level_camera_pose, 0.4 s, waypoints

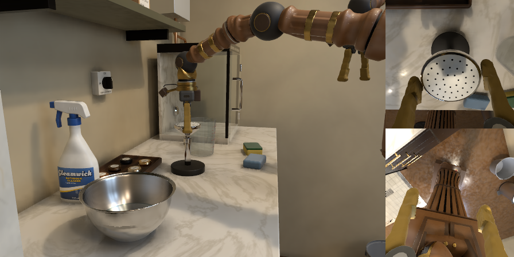R 503 30 909, 0 100 0, 87 0 49, 100. L -18 192 953, 1 100 -1, 0 1 100, 100. Camera 349, 0 21 98, 100 0 0
R626507477500600500587500549100 L496548488501600499500501600100

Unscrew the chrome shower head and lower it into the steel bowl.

L495549488501600500500500600100
